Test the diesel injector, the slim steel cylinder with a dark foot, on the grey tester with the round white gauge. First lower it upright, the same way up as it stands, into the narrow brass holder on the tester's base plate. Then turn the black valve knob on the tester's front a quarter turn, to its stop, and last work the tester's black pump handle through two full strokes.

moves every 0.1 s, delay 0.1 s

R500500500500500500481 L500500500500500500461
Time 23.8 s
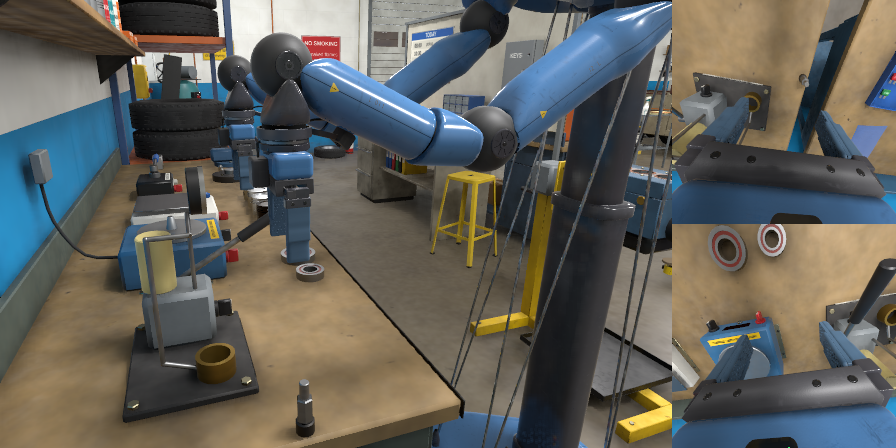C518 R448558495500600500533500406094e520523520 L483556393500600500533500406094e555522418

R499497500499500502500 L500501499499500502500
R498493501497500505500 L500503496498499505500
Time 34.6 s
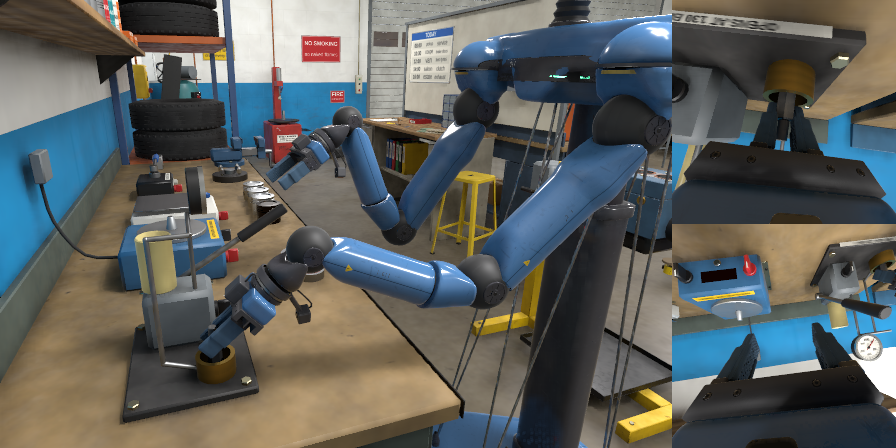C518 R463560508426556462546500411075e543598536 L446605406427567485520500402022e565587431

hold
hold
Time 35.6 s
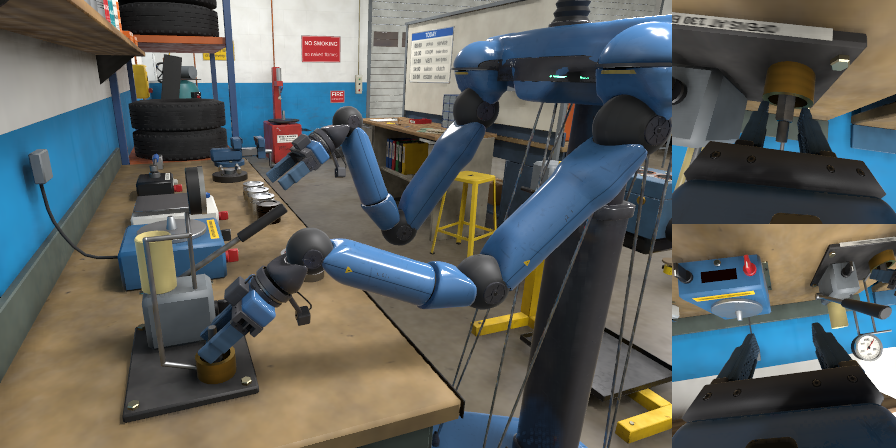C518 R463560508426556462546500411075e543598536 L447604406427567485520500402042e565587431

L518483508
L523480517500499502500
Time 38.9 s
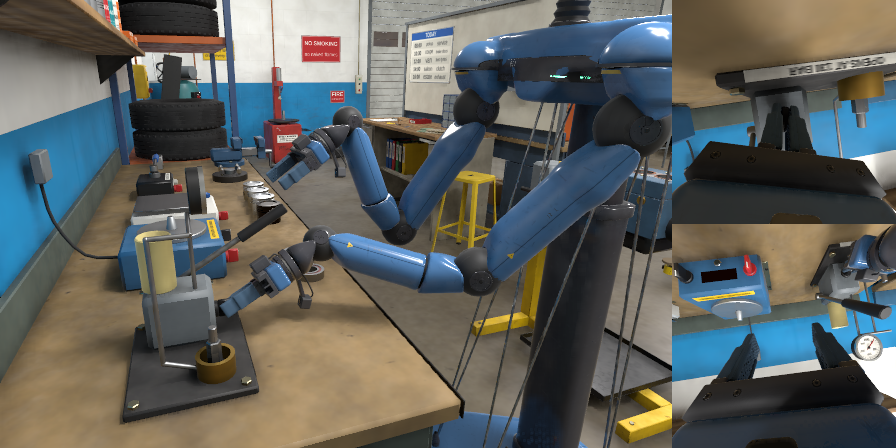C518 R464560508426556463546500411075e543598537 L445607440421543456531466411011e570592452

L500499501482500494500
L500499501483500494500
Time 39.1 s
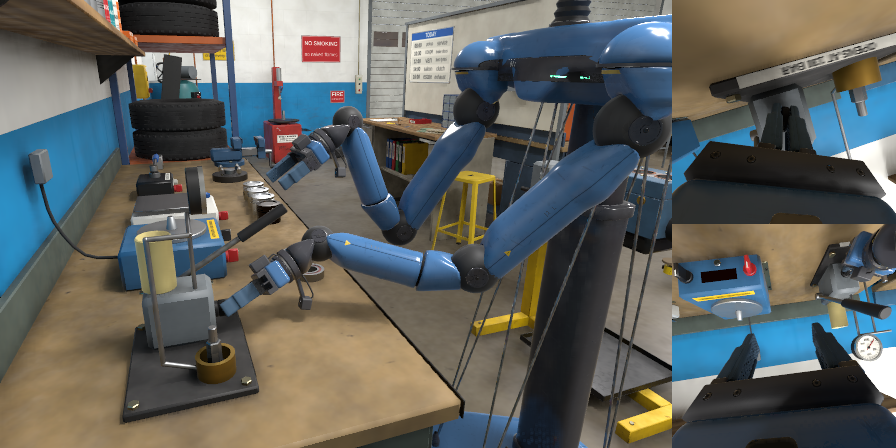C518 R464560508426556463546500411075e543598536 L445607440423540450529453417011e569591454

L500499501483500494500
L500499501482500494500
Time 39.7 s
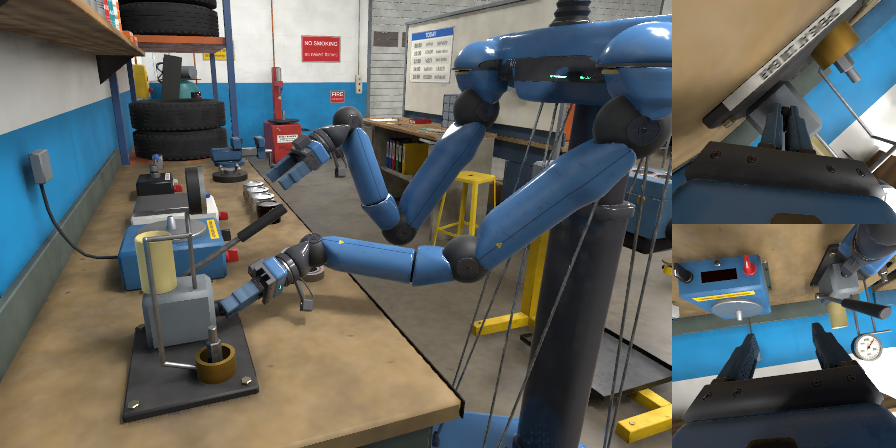C518 R464560508426556463546500411075e543598537 L445607440428527436520420443011e566587457

L500499501483500494500
L500499501482500494500
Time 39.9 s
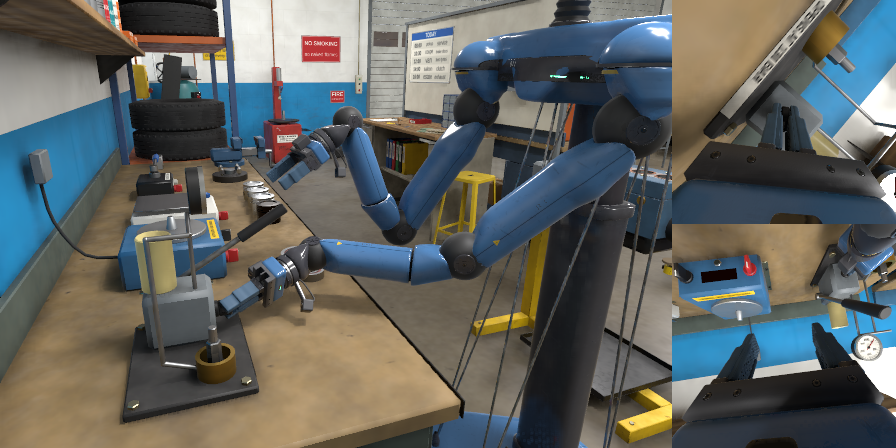C518 R464560508426556463546500411075e543598537 L445607439429522433516413454011e565586459

L500499501482500494500
L500499501483500494500
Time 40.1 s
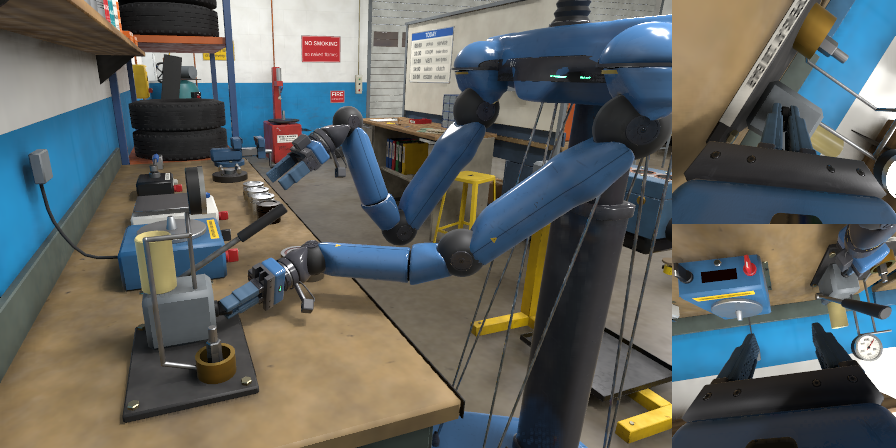C518 R464560508426556463546500411075e543598537 L446606439430516431512406467011e563585459

L500499501483500494500
L500499501482500494500
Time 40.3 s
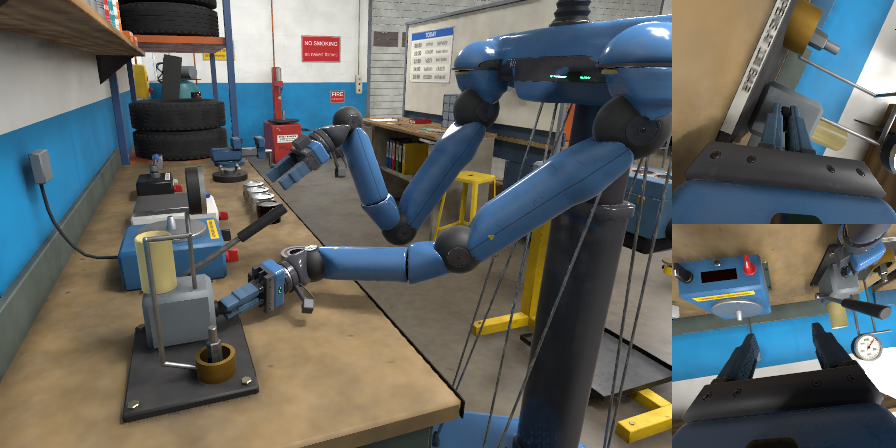C518 R464560508426556462546500411075e543598537 L446606439430508429506402482011e561582461

L499499502484500494500
L499499502487500495500
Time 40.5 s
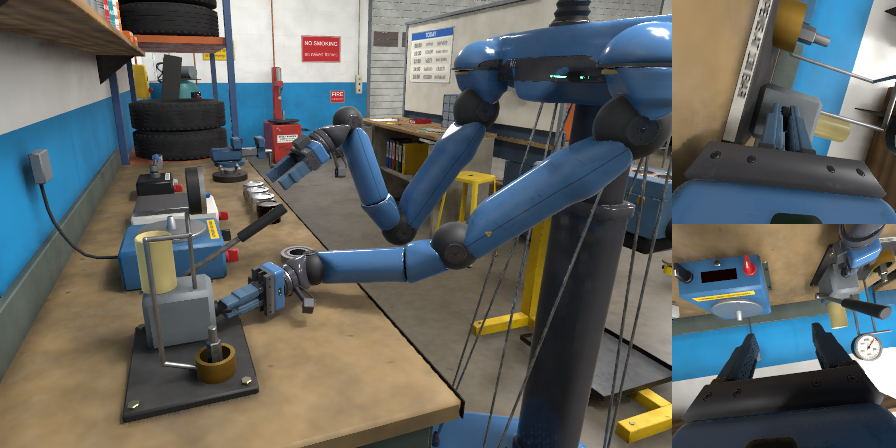C518 R464560508426556462546500411075e543598537 L446606439431504428503400492011e561581461

L499499502492500497500
hold
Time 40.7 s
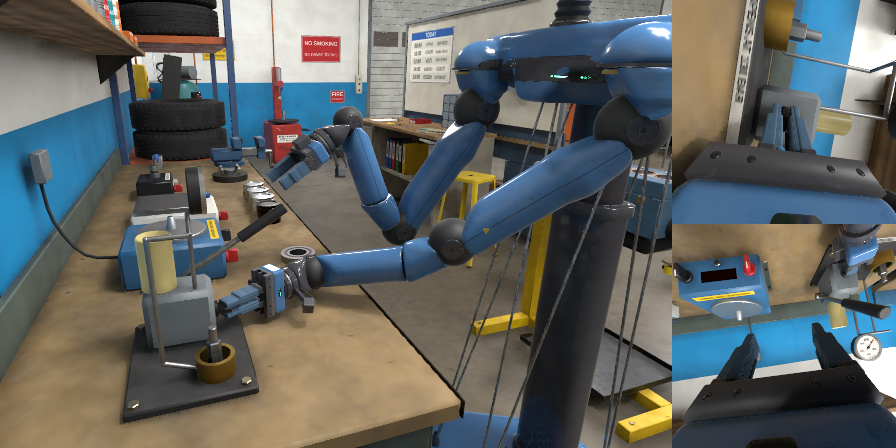C518 R464559508426556462546501411075e543598536 L446606439431500428500400500011e559580461

L500500501497500499500
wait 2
L499500501500500500500
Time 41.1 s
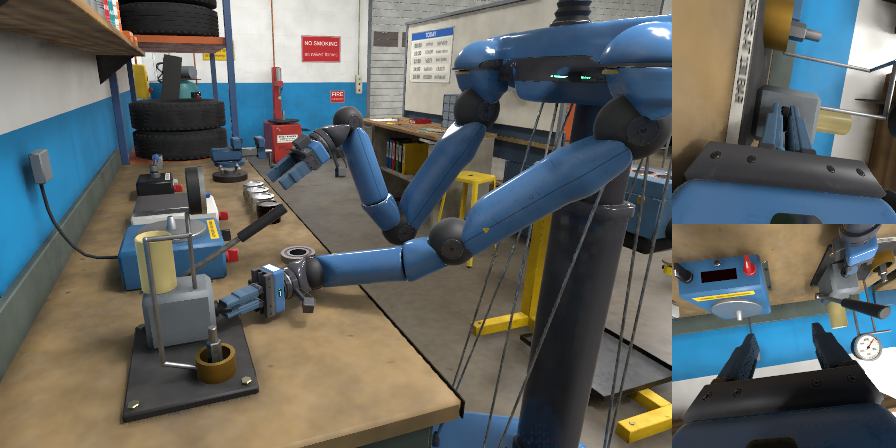C518 R464559508426556463546501411075e543598537 L446606439431500428500400500011e559579461

hold
hold
hold
L499500501500500500523
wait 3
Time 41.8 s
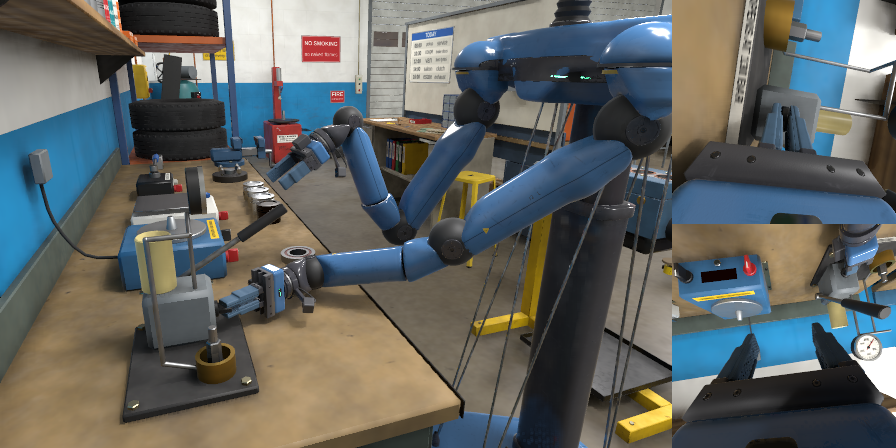C518 R464559508426556463546501411075e543598537 L446606439431500428500400500011e559579461

hold
hold
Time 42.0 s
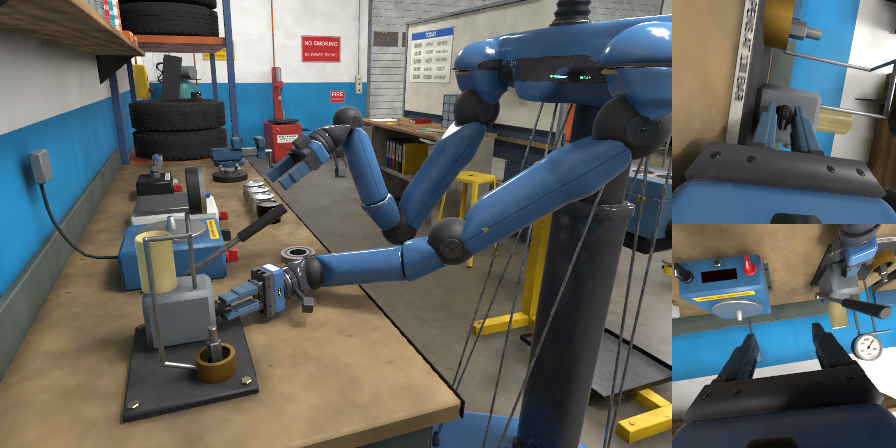C518 R464560508426556463546500411075e543598537 L445606440431500428500400500031e559579462

R502499496 L505499499499500500500
R506497488500501500500 L513497498497500499500
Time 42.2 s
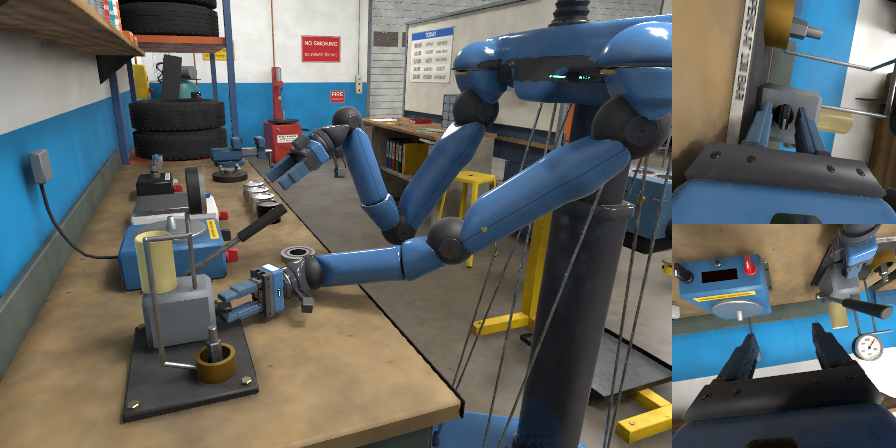C518 R463560508426556463546500411075e543598537 L445606440431500428500400500034e558579462

R510495479500502499500 L522496495499500499500
R513493471500503499500 L530494491502500501500
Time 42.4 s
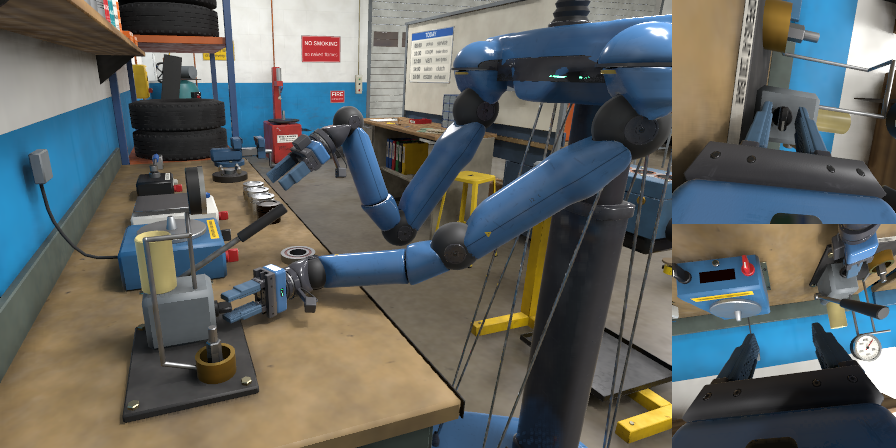C518 R464559506426556463545500411075e543598535 L448605439431499428499400502034e562583461

R515493466500504499500 L534493487504500502500
R517492462501504499500 L533491482509499504500
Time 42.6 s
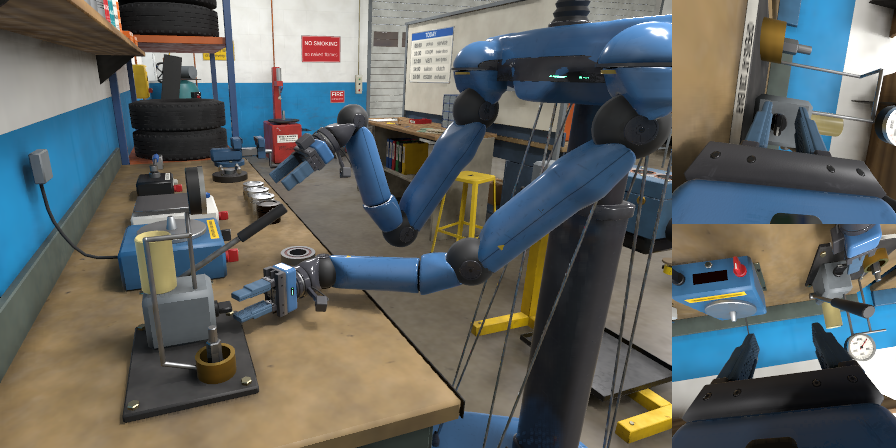C518 R467558500426557464543500410075e543597530 L454604438431500428499400500034e571591458

R518491458501504498500 L529489477513499505500
R517492455501505497500 L526489475515500506500
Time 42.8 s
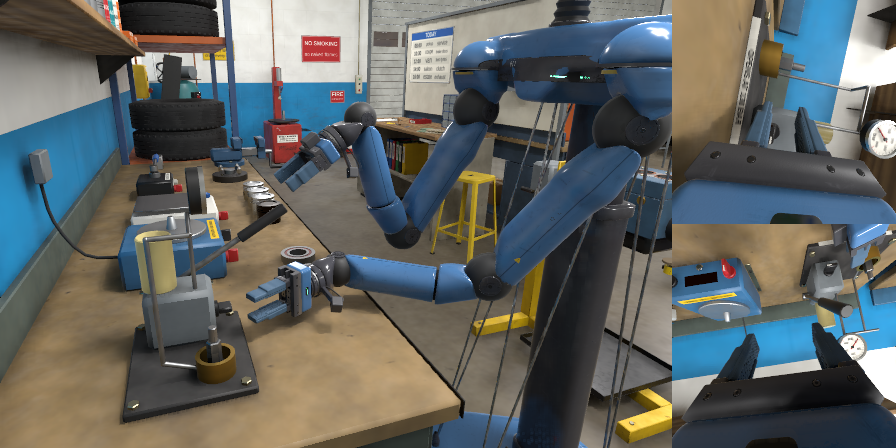C518 R471556491425558467540500408075e544596524 L462602434431503428502400494034e579598455

R514496456501505497500 L525490476516500506500
R504506461502503494500 L525490476515500506500
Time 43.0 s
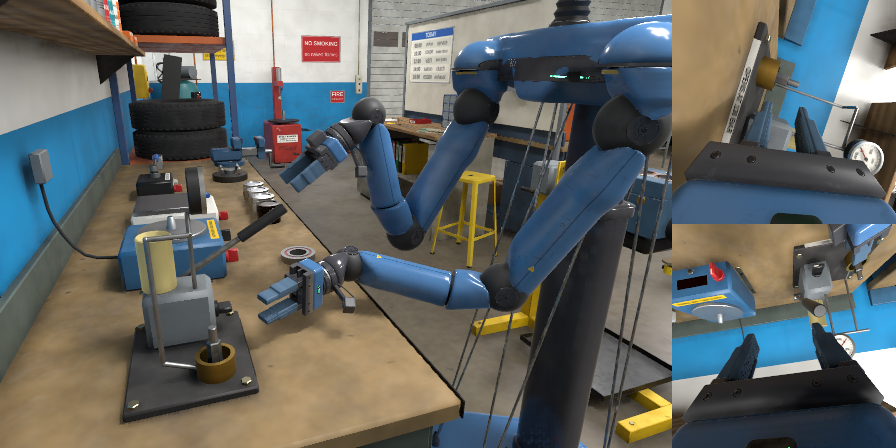C518 R475554481425559471537500407075e544593515 L467600428430509429506402482034e586602452

R492516469504502490500 L524490477515500506500
R481524480504501488500 L522491478514499505500
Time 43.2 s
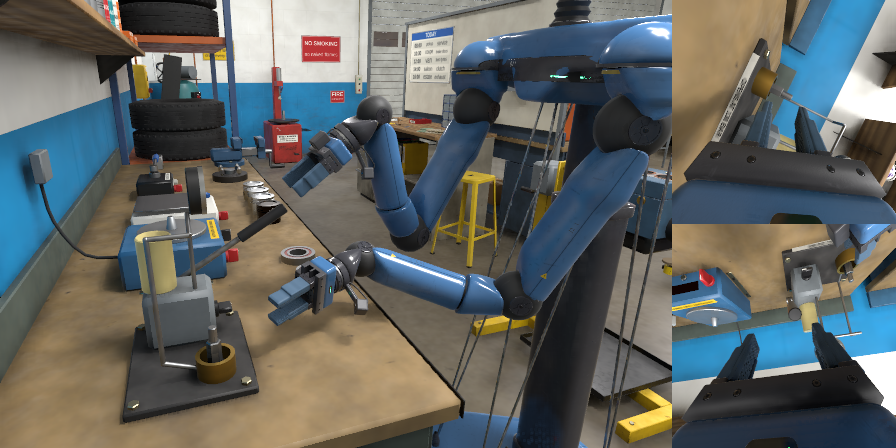C518 R476555472427563474534500406075e545591509 L473598423430514430510405470034e592604449

R476528488504500488500 L519491481512499504500
R474528492504500488500 L515493486510500503500
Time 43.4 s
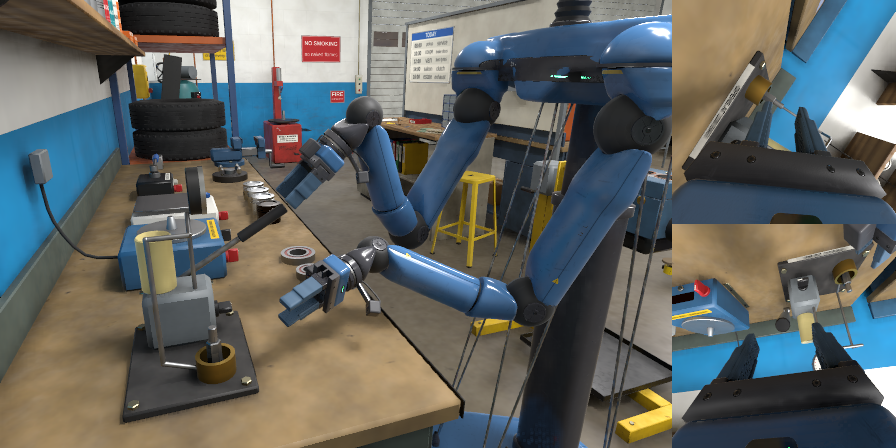C518 R472561467433570477533500406075e543588506 L478596418429519432514410460034e596606447

R477526493503500489500 L511496490507500503500
R482520495502500492500 L506498494
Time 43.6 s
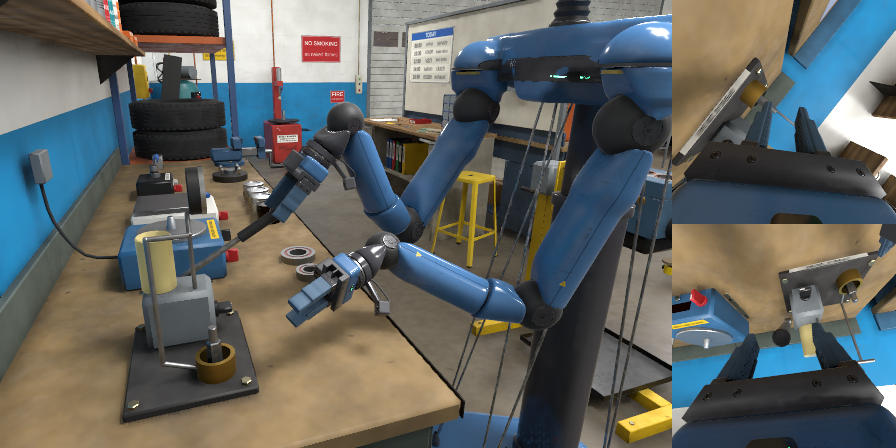C518 R466567465440577480532500405075e540586506 L482594415428523434516414452034e599607446

R488513497502499495500
R494507499501499497500
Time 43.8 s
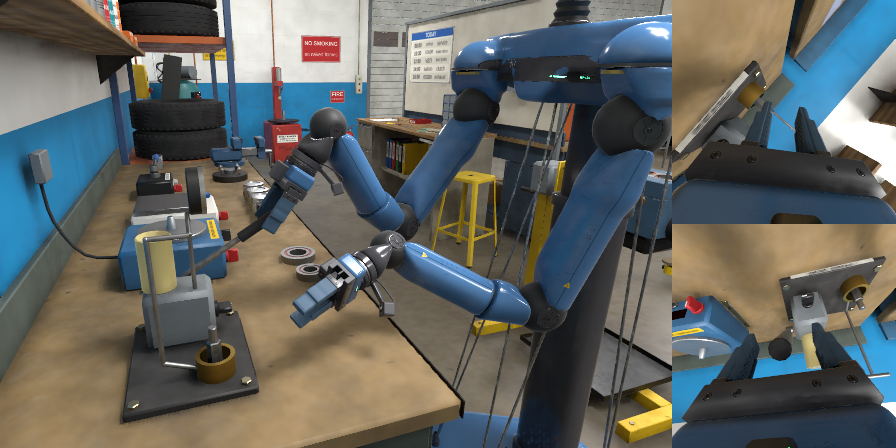C518 R462573463446582482532500405075e537583506 L483594413428524435517415450034e600608445

hold
hold
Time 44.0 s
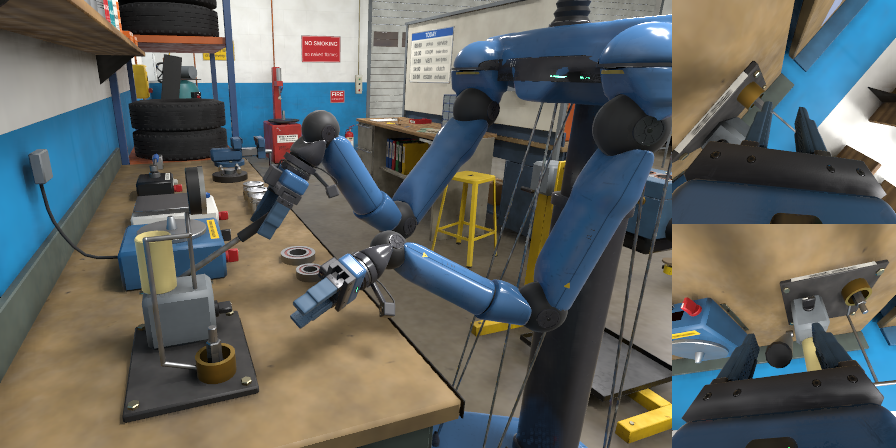C518 R461574463447583482533500406075e536583506 L483594413428524435517415450034e600608445

R500499500 L500499500
hold
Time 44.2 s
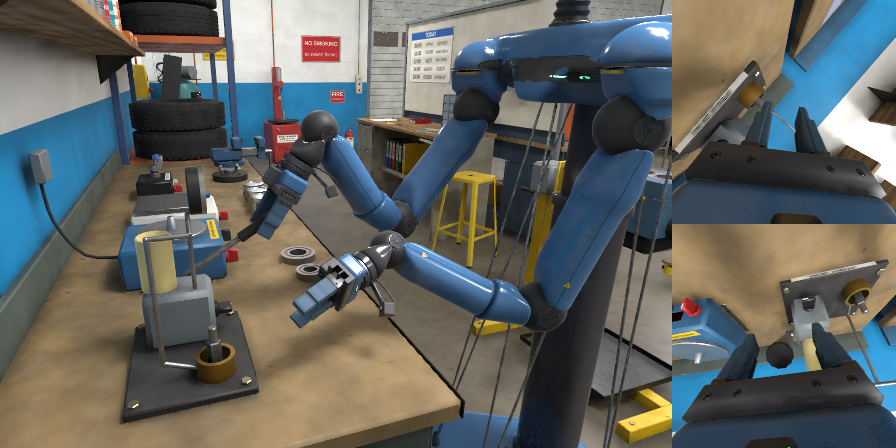C518 R461574463447583482533500406075e536583506 L483594413428524434518415450034e600608445

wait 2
L500499499
hold
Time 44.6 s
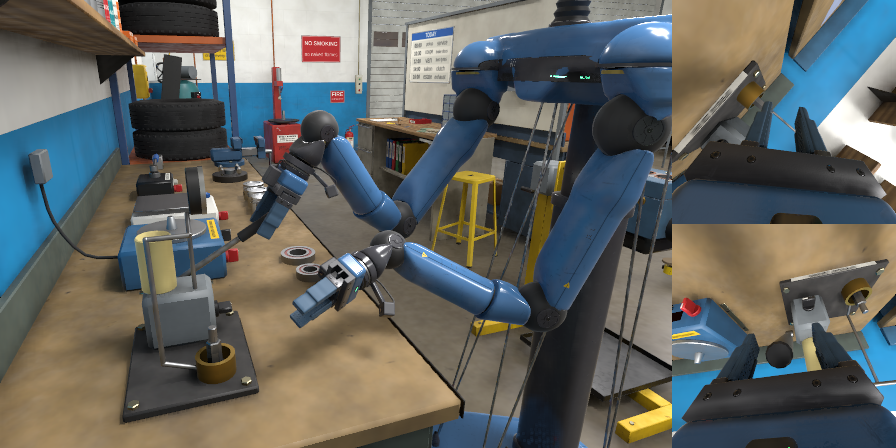C518 R460574463447583482533500406075e536583506 L483594413428524434518415450034e600608445

hold
L500500500
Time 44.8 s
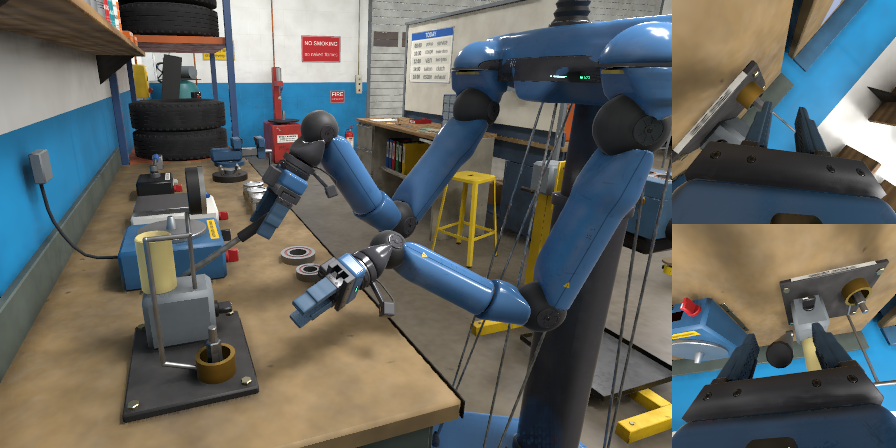C518 R460574463447583482533500406075e536583506 L483594413428524434518415450034e600607445

hold
R500500500500500500460
R500499500500500500460
R500499500500500500460
hold
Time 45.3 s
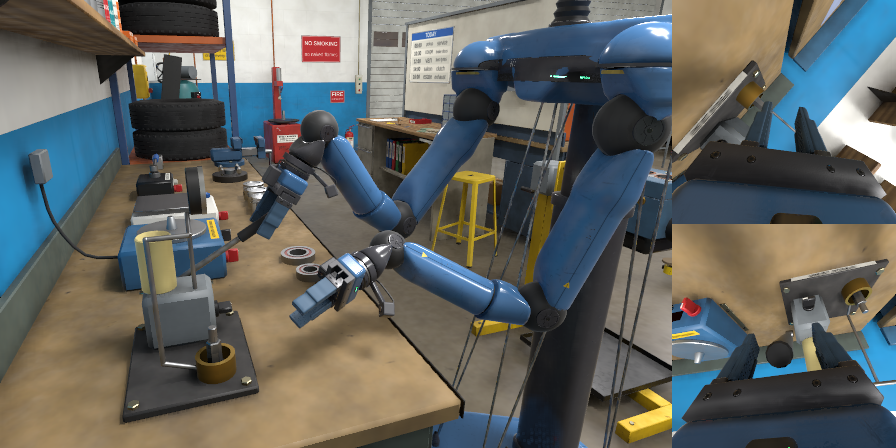C518 R460574463447583482533500406075e536583506 L483594413428524434518415450034e600607445

R500500500500500500460
R500500501500500500460
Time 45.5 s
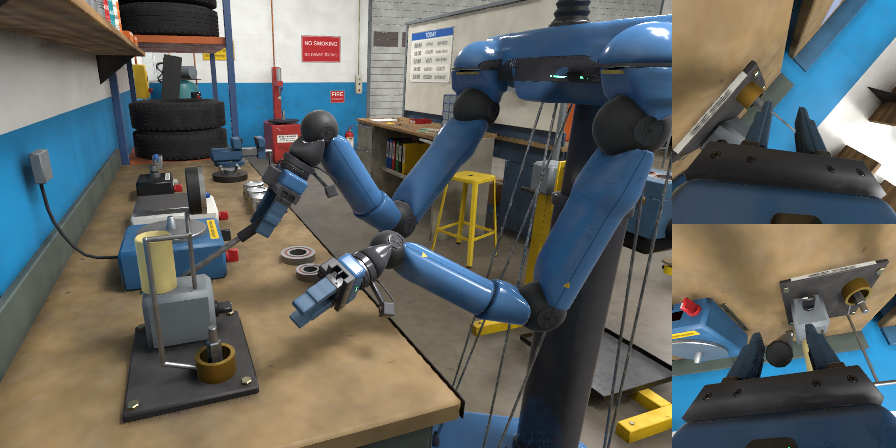C518 R460574463447583482533500406051e536583506 L483594413428524434518415450034e600607445

R501500501500500500469
hold
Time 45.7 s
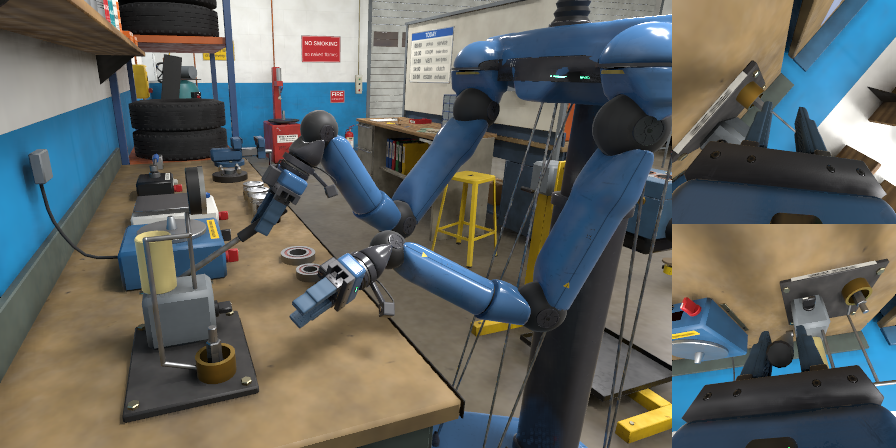C518 R460574463447583482533500406035e536583506 L483594413428524434518415450034e600607445

hold
hold
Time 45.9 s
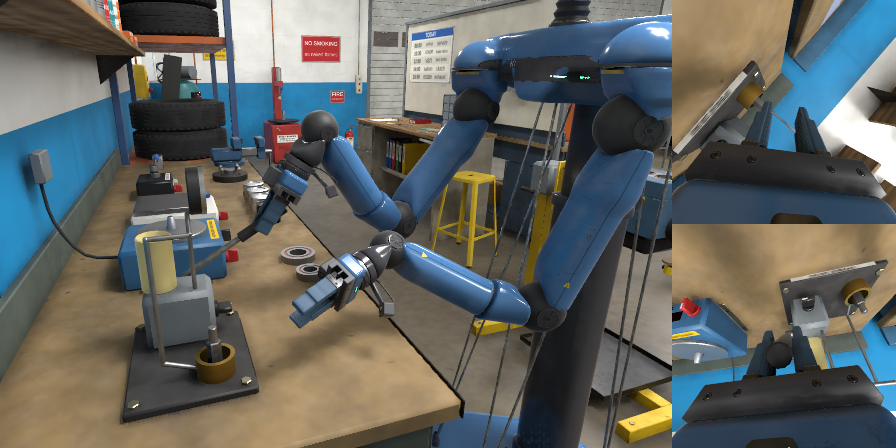C518 R461574463447583482533500406026e536583506 L483594413428524434518415450034e600607445

hold
hold
R501503501499500502500
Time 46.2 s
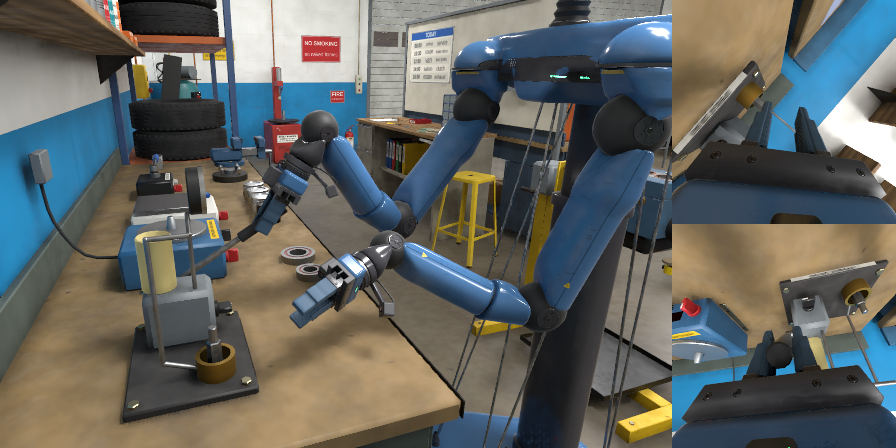C518 R461574463447583482533500406026e536583506 L483594413428524434518415450034e600607445

R504509502498500506500
R507519503497500510500
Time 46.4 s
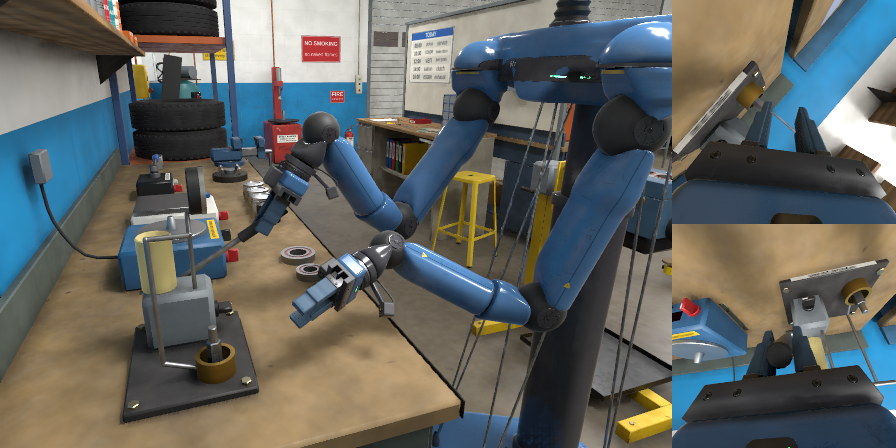C518 R461574463445582481533500406026e537584506 L483594413428524434518415450034e600607445

R510527504495500514500
R510533504494500516500
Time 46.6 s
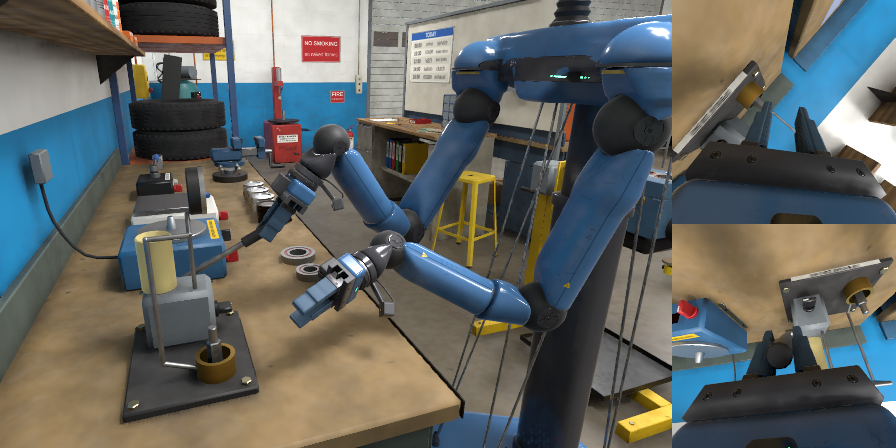C518 R463579464438575478533500406026e542589509 L483594413428524434518415450034e600607445

R508535504494500517500
R506536503494500517500
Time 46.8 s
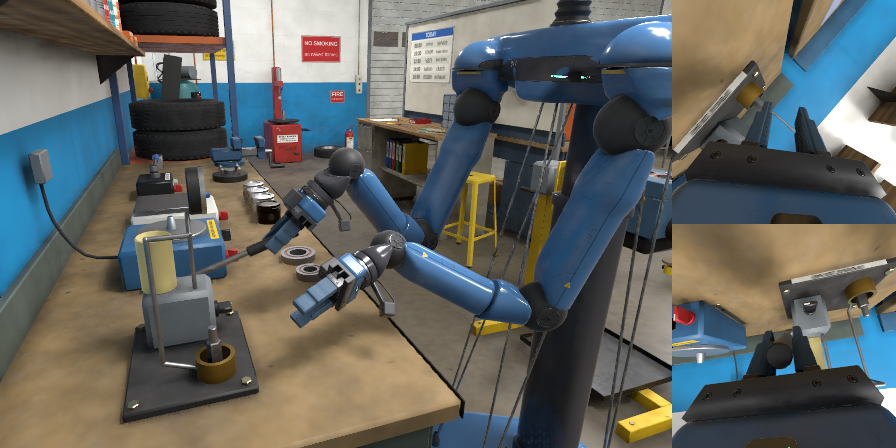C518 R465586465428565475533500406026e552597515 L483594413428524434518415450034e600607445

R503537502495500516500
R501534501496500514500
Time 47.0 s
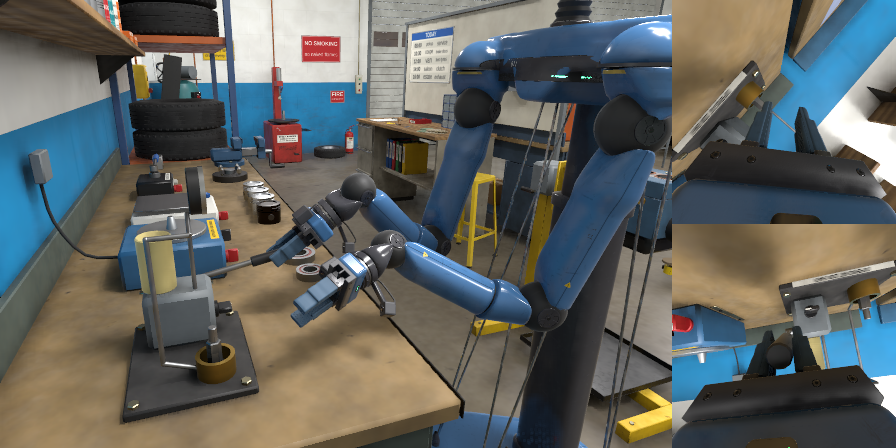C518 R466593465420553472533500406026e562604522 L483593413428523434518415450034e600607445

R500528501497500511500 L498501500
hold
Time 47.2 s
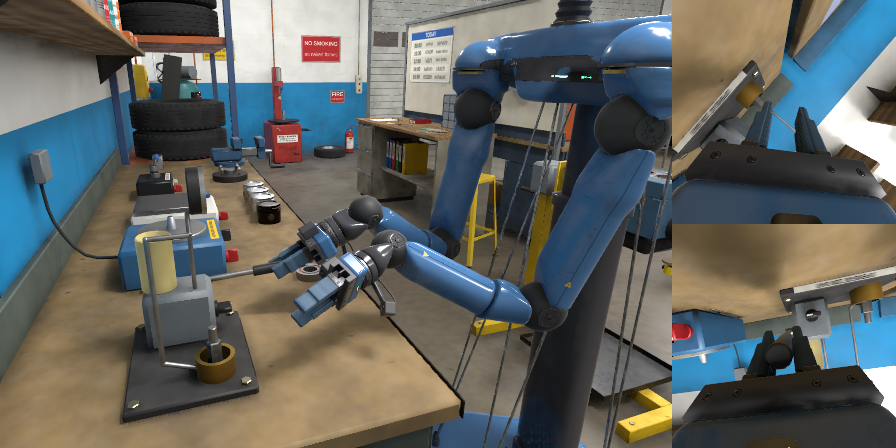C518 R466598465415543471533500405026e570607528 L484593413428523434518415450034e600607445

R500500501501500496500
R499487500504500489500
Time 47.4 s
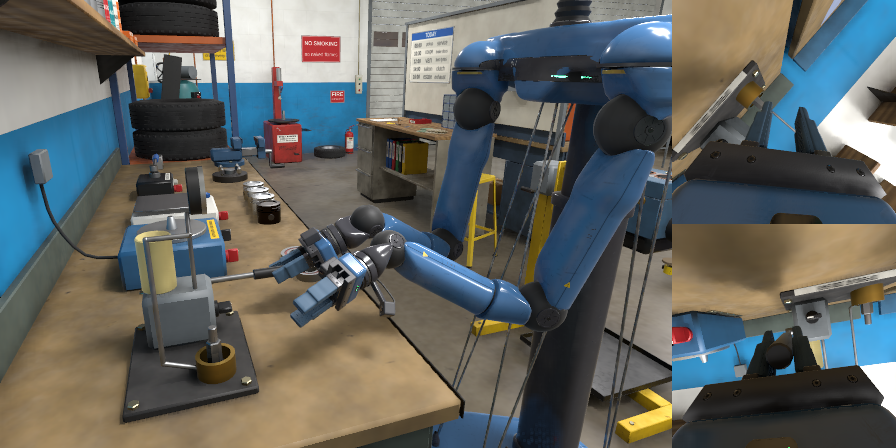C518 R466600465414542470533500406026e572608530 L483594413428524434518415450034e600607445

R498476500506500485500
R495470499506500483500
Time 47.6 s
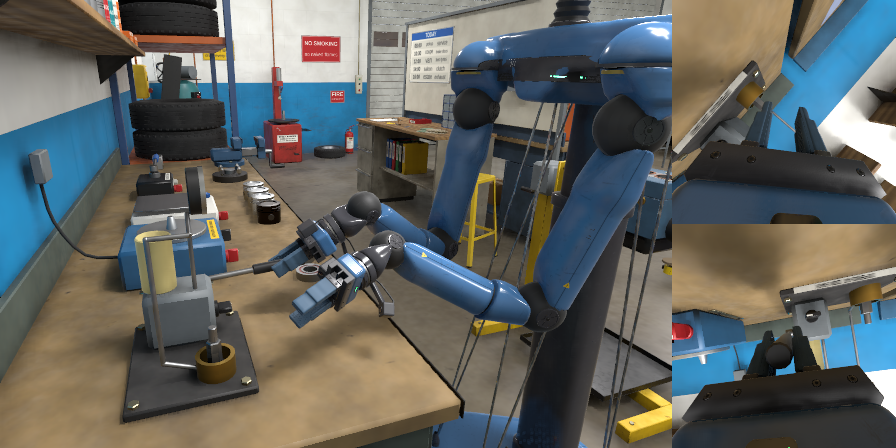C518 R466593465421554472533500406026e564605524 L483594413428524434518415450034e600607445

R493469498506500482500
R491469497506500482500 L500500500
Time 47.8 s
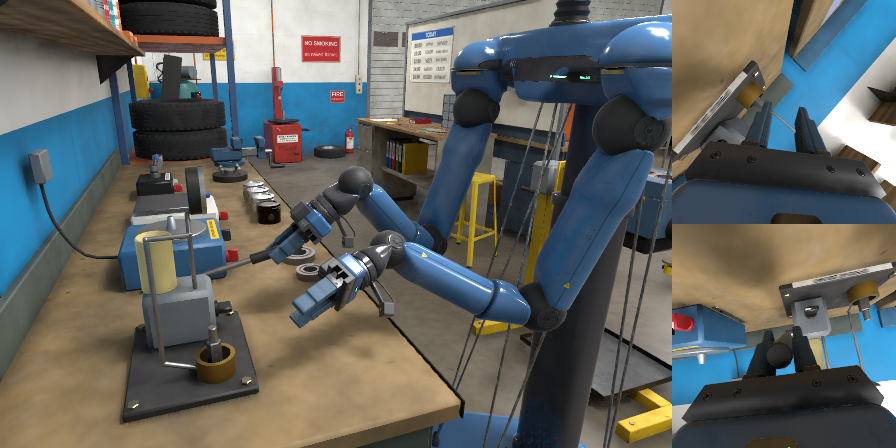C518 R465588465427563474533500406026e560603520 L483594413428524434518415450034e600608445

R489470497506500482500
R489474497506500485500
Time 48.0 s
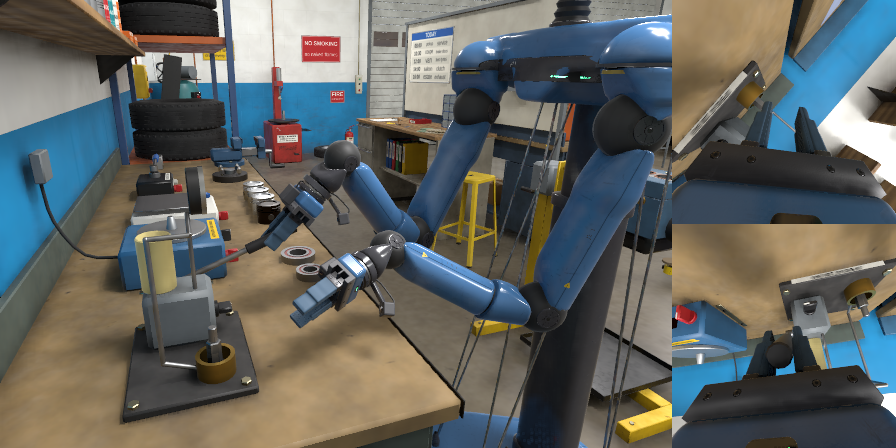C518 R464580464436574478533500406026e549595513 L483594413428524434518415450034e600608445

R490480497505500488500
hold
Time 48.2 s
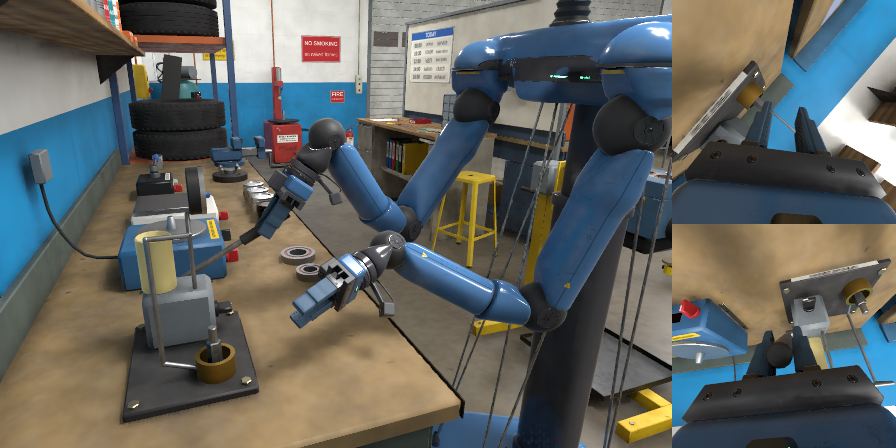C518 R461575463445581481533500406026e540587508 L483594413428524434518415450034e600607445

R501506501499500503500
R505516503496500510500
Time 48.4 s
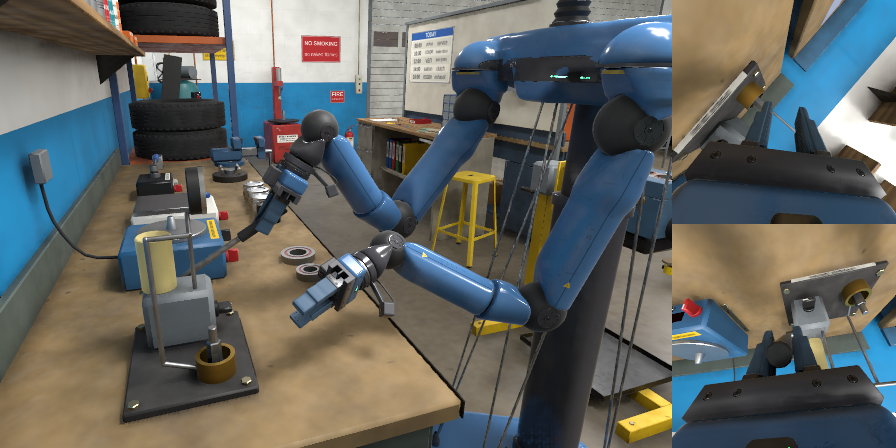C518 R461574463446582481533500406026e537584507 L483594413428524434518415450034e600607445

R509528504495500515500
R510535504494500517500
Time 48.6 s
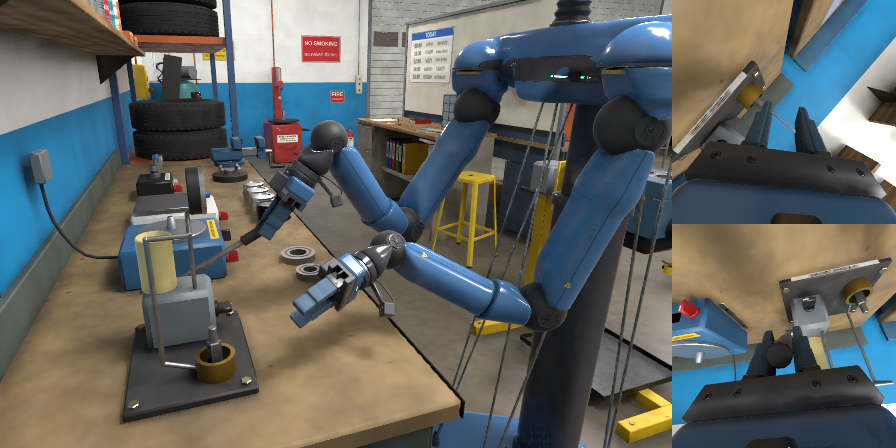C518 R463578464439577479533500406026e541588508 L483594413428524434518415450034e600607445

R508537504494500518500 L499500501
R505538503494500518500
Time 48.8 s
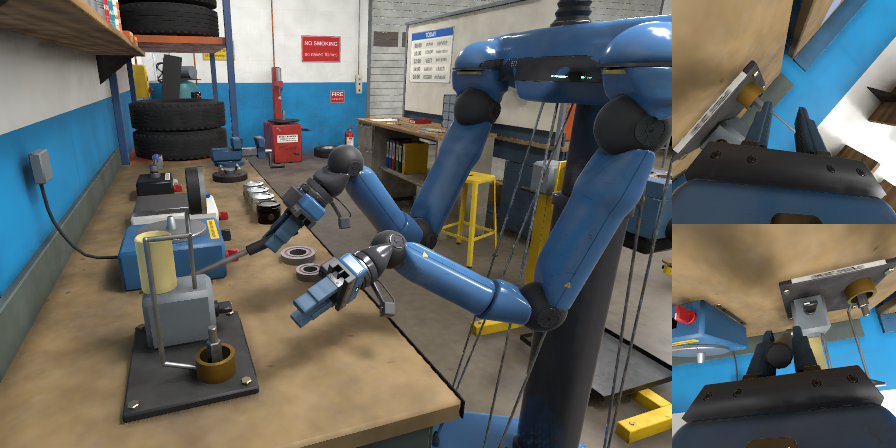C518 R465585465429566475533500405026e551597514 L483594413428523434518415450034e600607445

R503539502494500517500
R501535501495500515500
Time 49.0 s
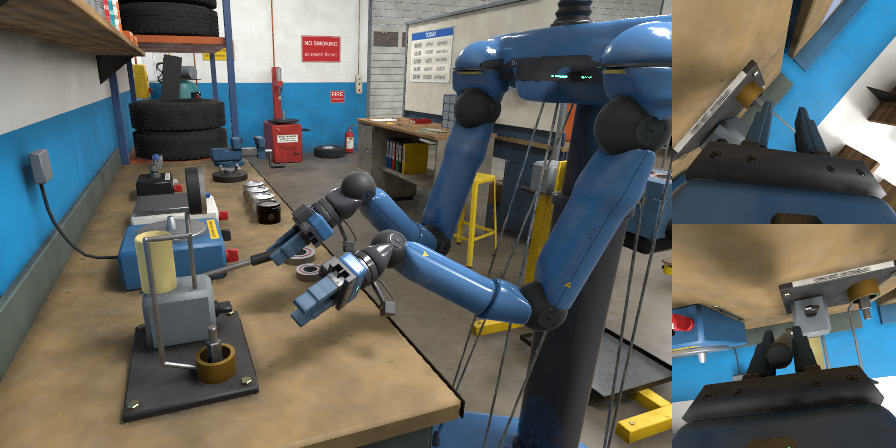C518 R466592465420554472533500405026e562604522 L484593413428523434518415450034e600607445

R499529500497500511500
R499516500
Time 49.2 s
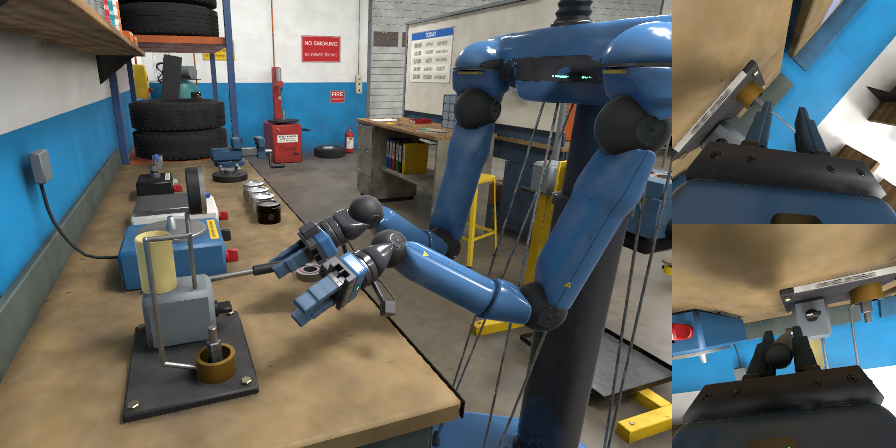C518 R467598465415544471532500405026e570607528 L483593413428523434518415450034e600607445

R499501500501500497500
R498488500504500490500
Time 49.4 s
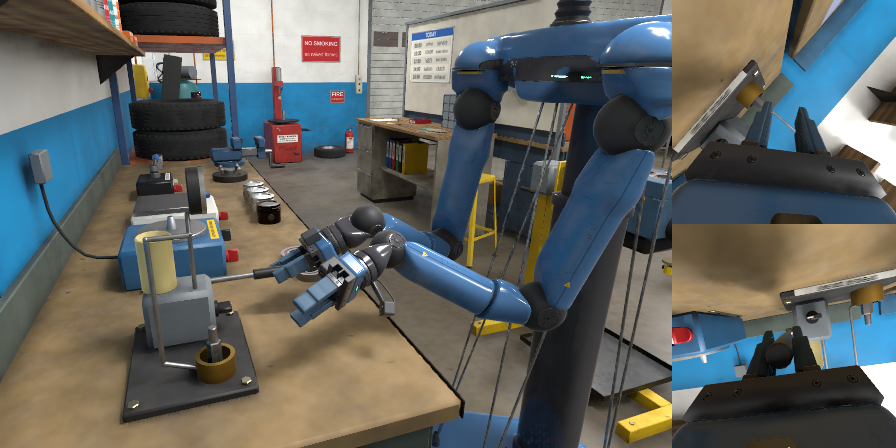C518 R467600465414542470533500405026e572608530 L483594413428524434518415450034e600607445

R497477500505500485500
R495472499506500484500
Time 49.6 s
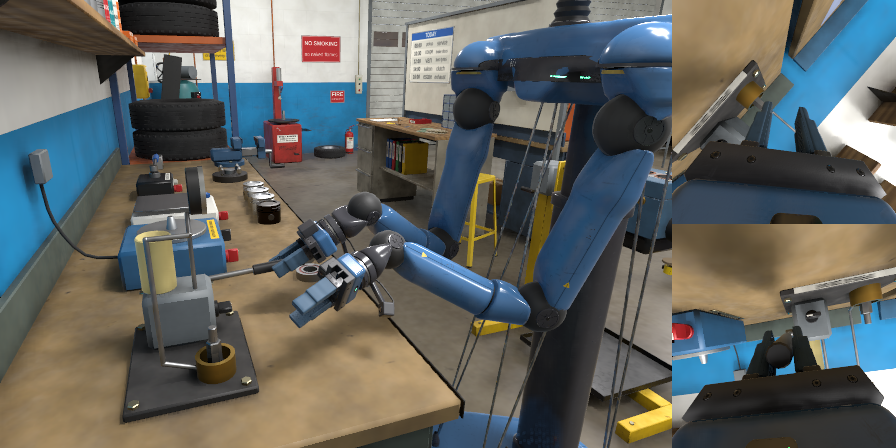C518 R467595465419551472533500406026e569607527 L483594413428524434518415450034e600607445

R493471498506500483500 L500500500
R491471497506500483500
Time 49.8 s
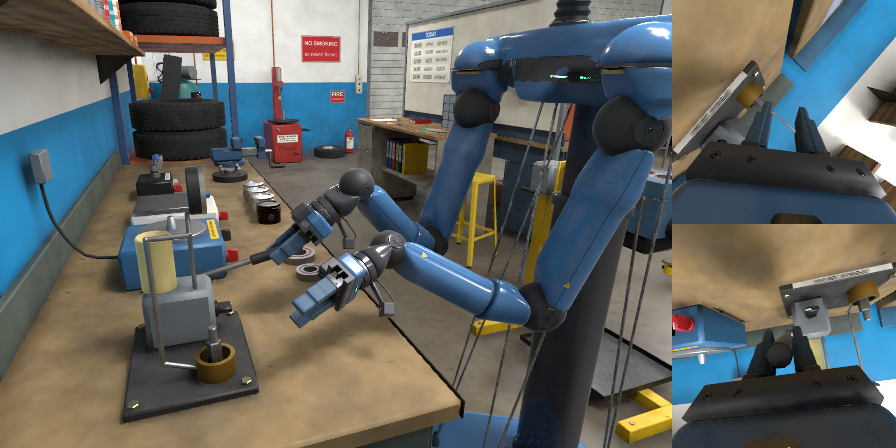C518 R466588465426562474533500406026e560603521 L483594413428524434518415450034e600607445

R489471496506500483500
R489474497505500485500
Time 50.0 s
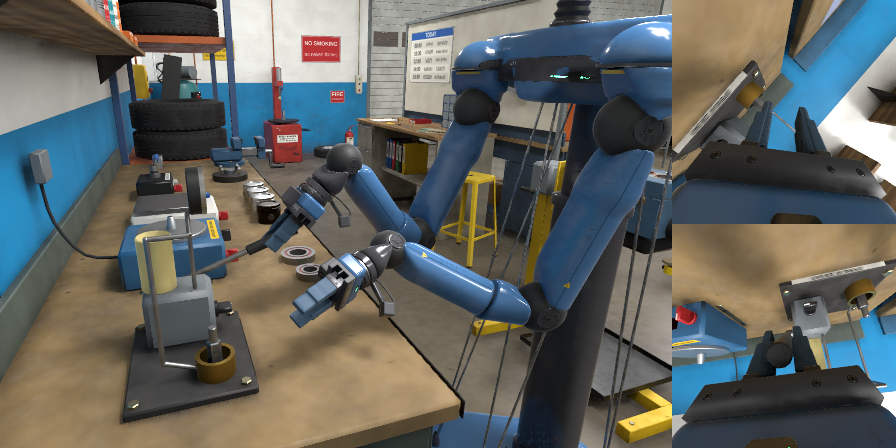C518 R464581464435573477533500406026e550596514 L483594413428524434518415450034e600607445

R490480497504500489500
R493488498503500493500
